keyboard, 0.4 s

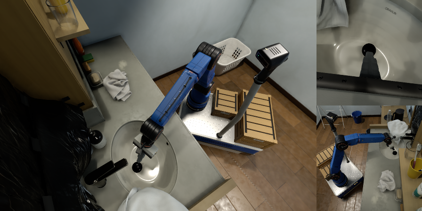R -82 937 187, -27 91 -32, -77 0 63, 0. Camera 1691, 2 86 51, 100 -3 0

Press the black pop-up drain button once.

> a12 f49 s14
